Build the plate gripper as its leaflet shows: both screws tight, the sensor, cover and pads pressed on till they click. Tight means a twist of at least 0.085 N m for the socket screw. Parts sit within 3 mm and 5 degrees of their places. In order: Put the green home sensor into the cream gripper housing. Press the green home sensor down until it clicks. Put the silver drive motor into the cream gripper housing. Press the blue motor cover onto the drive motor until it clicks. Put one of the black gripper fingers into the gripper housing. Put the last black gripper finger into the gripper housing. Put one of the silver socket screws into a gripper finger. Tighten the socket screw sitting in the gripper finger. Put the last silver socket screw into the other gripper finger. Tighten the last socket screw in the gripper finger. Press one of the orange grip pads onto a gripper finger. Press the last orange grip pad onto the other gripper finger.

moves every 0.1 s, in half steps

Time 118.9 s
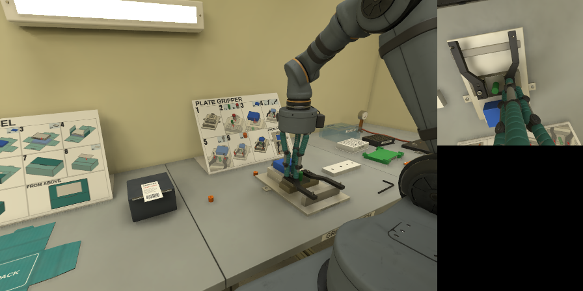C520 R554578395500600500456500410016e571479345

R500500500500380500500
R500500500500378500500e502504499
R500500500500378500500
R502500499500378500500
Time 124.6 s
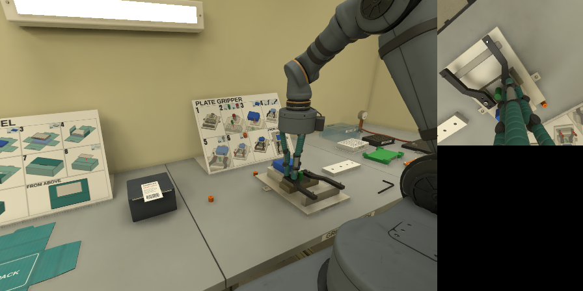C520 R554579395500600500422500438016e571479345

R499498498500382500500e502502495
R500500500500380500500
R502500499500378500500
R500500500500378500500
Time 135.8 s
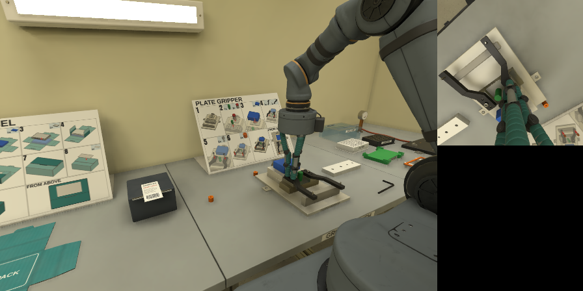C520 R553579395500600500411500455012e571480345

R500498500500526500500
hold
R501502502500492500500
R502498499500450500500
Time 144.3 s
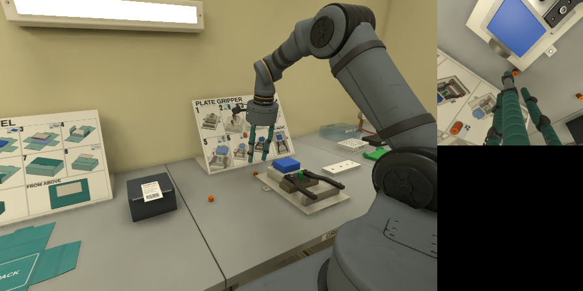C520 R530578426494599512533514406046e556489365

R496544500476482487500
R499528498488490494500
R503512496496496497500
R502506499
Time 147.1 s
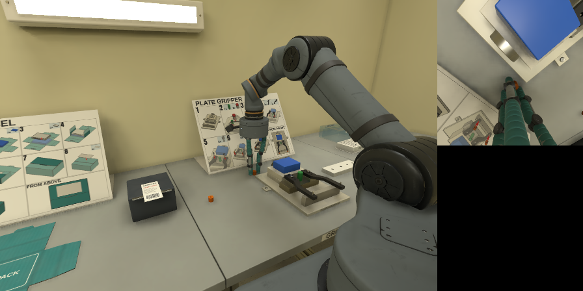C520 R529591428500600500541500409025e550498376

hold
hold
R502500495
R504500489
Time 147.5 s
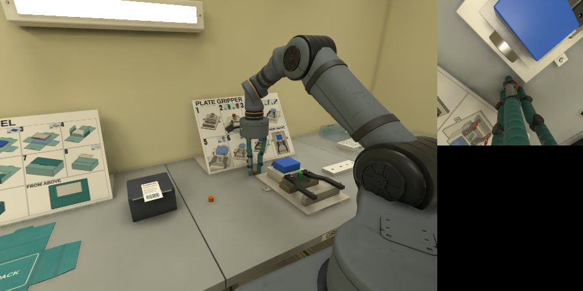C520 R529591427500600500542500409026e550498376

R506500488
hold
hold
R499500498
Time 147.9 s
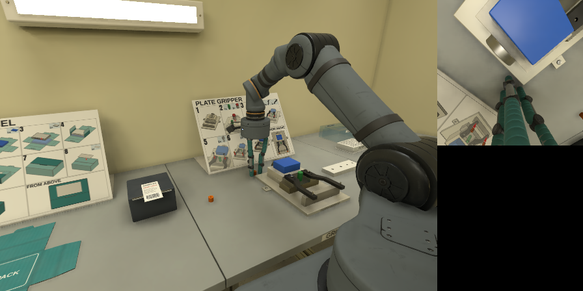C520 R529591426500600501542501409026e551497374

R499500498500500500481
hold
hold
hold
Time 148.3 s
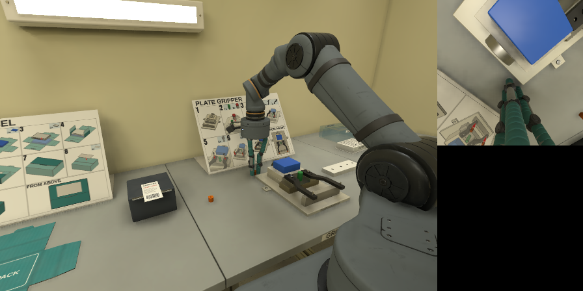C520 R529591426500600501542501409015e551497374

hold
hold
hold
hold
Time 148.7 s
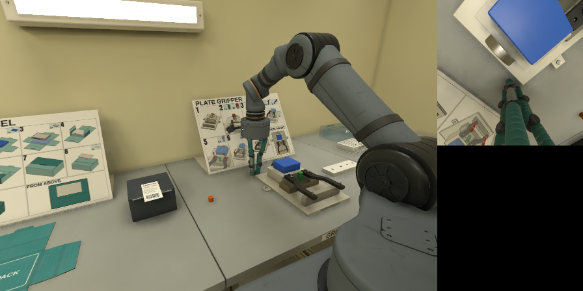C520 R529591426500600501542501409013e551497374

hold
hold
R502478499501498502500
R503452496505492502500
R508422485520482506500
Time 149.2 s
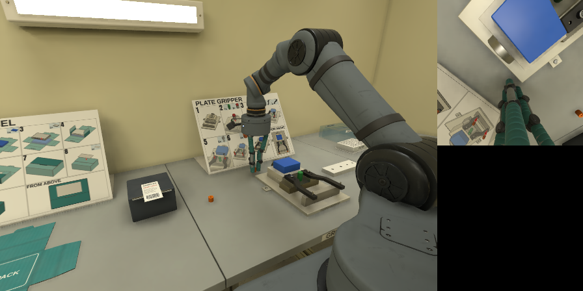C520 R530586425499600502544503410013e552494372

R518404469534472510500
R532404442545464511500
R544420421548460508500
R550444405542456500500
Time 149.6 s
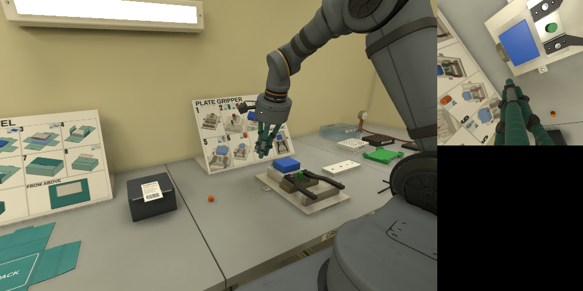C520 R534569417490595529560529426013e568477341

R554464396529452491500
R559482392511452481500
R562494388493452472500
R563508386471454467500
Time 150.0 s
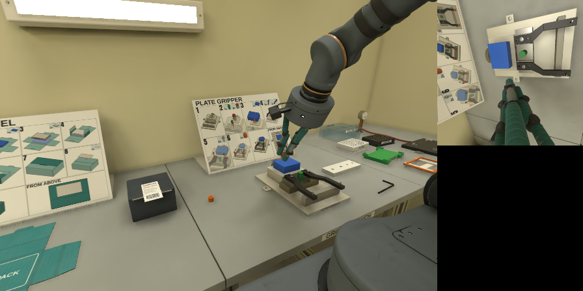C520 R548562391486590541586531461013e581471313

R559522387455456466500
R547542409449460471500
R533558435452464479500
R517554465465474488500
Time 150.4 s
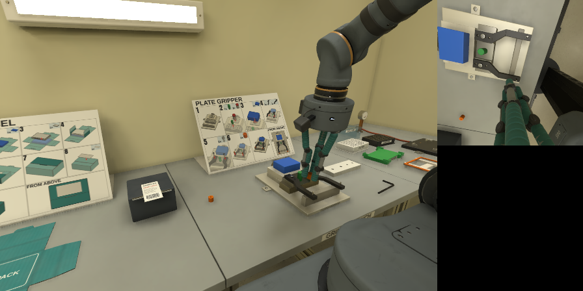C520 R558569372497600509599504484013e580471316

R506540486481486493500
R503520496495494498500
R499508498
R500502500500500500500
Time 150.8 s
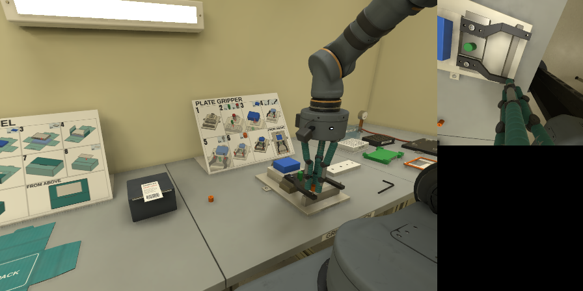C520 R559575370499600500600501491014e578472322

hold
hold
hold
hold
R501502502
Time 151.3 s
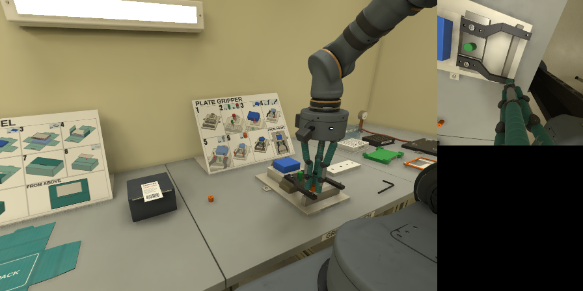C520 R559575370500600500600500490014e578472322

R504502503
R503502501
hold
R500504500
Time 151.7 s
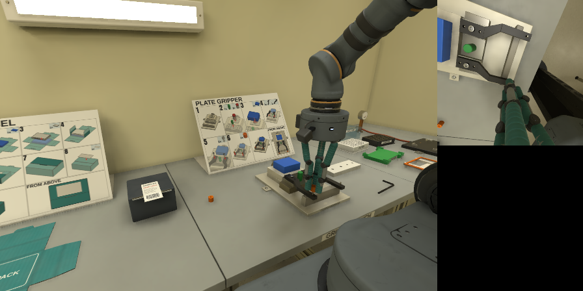C520 R560576370500600500600501490014e578472323

R500508500
R500510500
R500508500
R500506500
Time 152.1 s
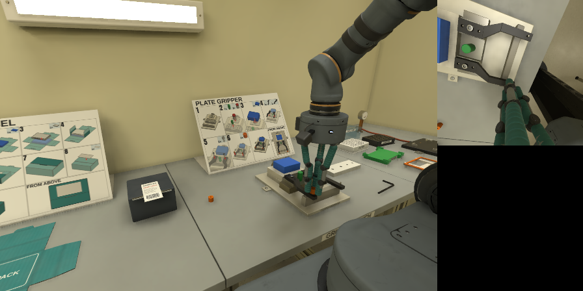C520 R560577370500600500600500490014e578472324

R500506500
R500504500
hold
hold
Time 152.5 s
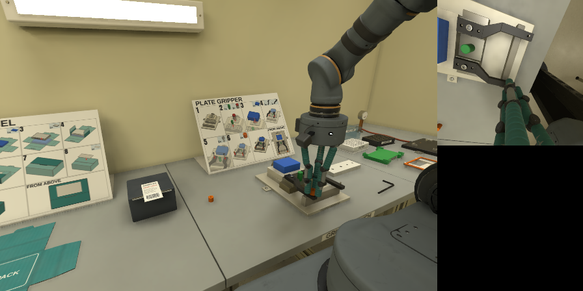C520 R560578370500600500600500490014e577472324

R500506500
R500512500
R500516500
R500520500
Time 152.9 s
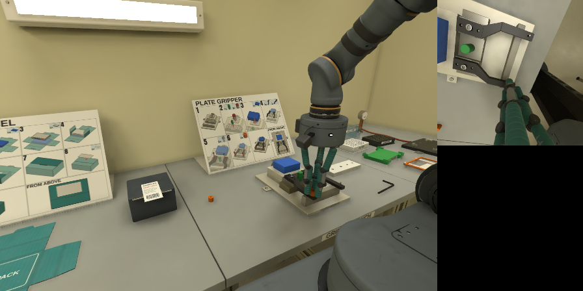C520 R560579370499600501600501490014e577472324

R500522500
R500524500
hold
hold
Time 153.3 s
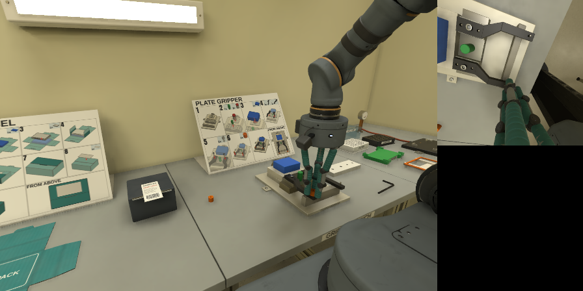C520 R560579370499600501600501491014e577472325

R500512500
R500502500
R500500500
hold
hold
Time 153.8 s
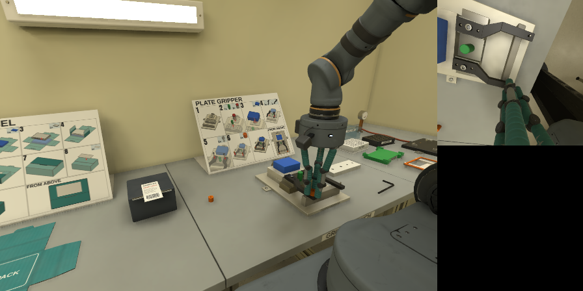C520 R560579370500600500600500490014e577473324

R500498500
R500496500
hold
R500494500500500500510
R500494500500500500508
hold
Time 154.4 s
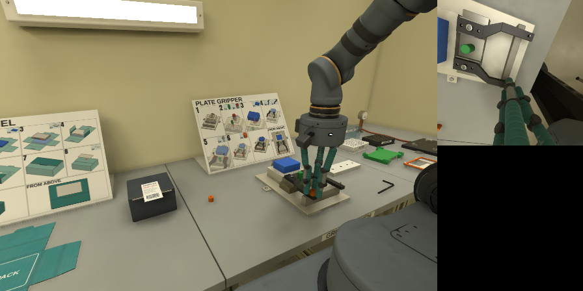C520 R560578370500600500600501490022e577472324

hold
hold
hold
R498478501
R490458503503498501521
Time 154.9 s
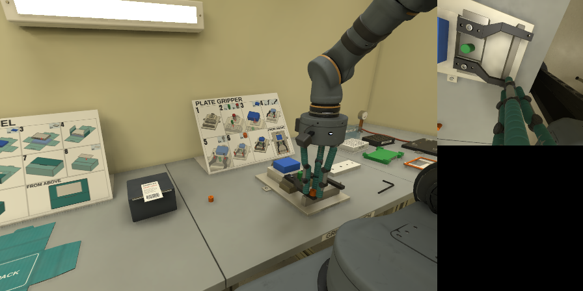C520 R560578370500600500600500490022e578472323

R452454512512492506500
R411464523523486511500
R383480529535482521500
R373492532542478528500
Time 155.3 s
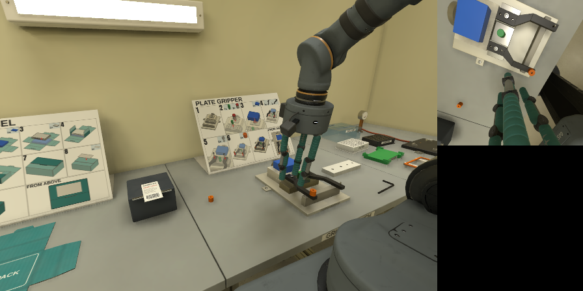C520 R543569375491598516600509500043e578471318

R374496529542476531500e494504483
R370498529533474526500e478508504
R373502526512474512500
R373510528494472496500
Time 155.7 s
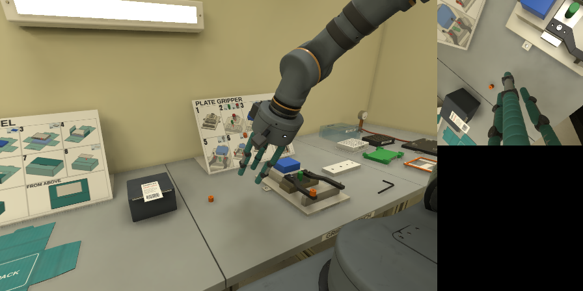C520 R520569380472590534596522519043e572472320

R378524528479474479500
R388538521471476467500
R416554514468478462500
R444564509471482463500
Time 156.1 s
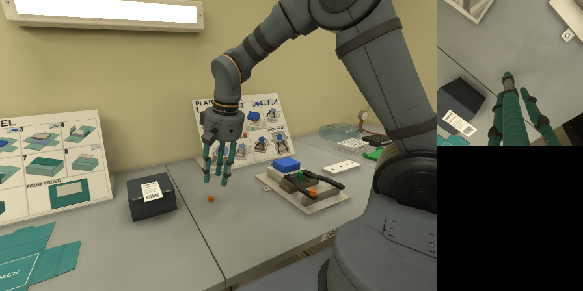C520 R494576385488599509593508536043e545480345

R473554504482488476500
R491536500493492490500
R502518499499496498500
R502508499
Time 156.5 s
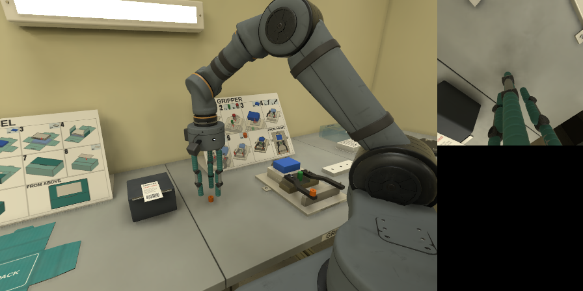C520 R490585385500600499591500542043e532486353

hold
hold
hold
hold
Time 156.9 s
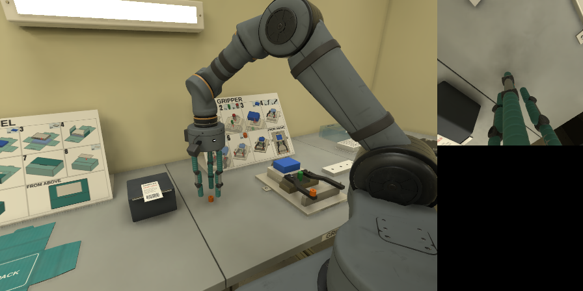C520 R490585385500600500591500542043e532486353

R504508498500500500491
R505516496502502499484
R503522496
R499522498500500500489
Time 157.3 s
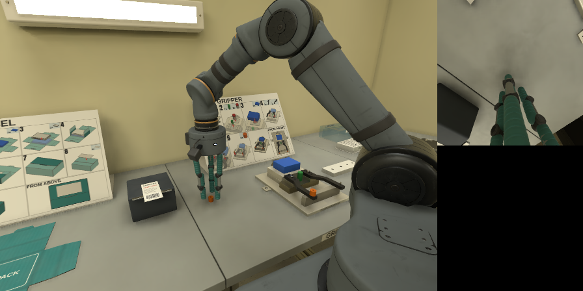C520 R491588385500600500591500541028e532487353

R498520501
R501514502
R500506500
hold
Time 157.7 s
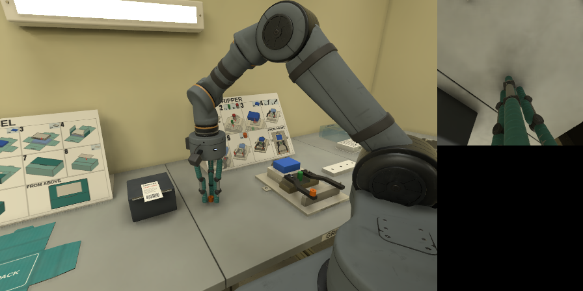C520 R490591385500600500591500541025e531488354

hold
R500500500500500500482
hold
hold
